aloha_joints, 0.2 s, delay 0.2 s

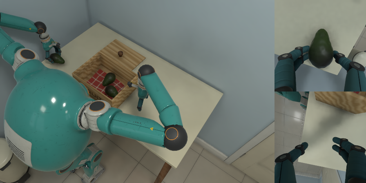R joints 99 107 -60 141 113 -88 40, 313 -295 192, 1 0 -100, 94 33 1, 65, tips 0 -42 145, 12 41 146, -12 41 146. L joints 87 120 -93 131 -82 53 -135, 313 410 44, 5 -14 -99, -95 -32 0, 58, tips 0 40 145, 12 -35 147, -12 -35 146. Torso joints 425. Base. Camera -207 -582 1135, 48 30 -82, 60 -80 6
[1.522, 2.089, -1.623, 2.281, -1.424, 0.920, -2.361, 0.46, 0.000, 0.040, 0.145, 0.012, -0.035, 0.147, -0.012, -0.035, 0.146, 1.723, 1.860, -1.047, 2.454, 1.964, -1.532, 0.705, 0.52, 0.000, -0.042, 0.145, 0.012, 0.041, 0.146, -0.012, 0.041, 0.146, 0.425, 0.000, 0.000, 0.000]

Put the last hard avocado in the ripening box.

[1.646, 2.138, -1.624, 2.299, -1.363, 1.036, -2.381, 0.34, 0.000, 0.024, 0.143, 0.012, -0.022, 0.145, -0.012, -0.022, 0.144, 1.721, 1.859, -1.049, 2.455, 1.962, -1.531, 0.704, 0.52, 0.000, -0.042, 0.145, 0.012, 0.041, 0.146, -0.012, 0.041, 0.146, 0.425, 0.000, 0.000, 0.000]
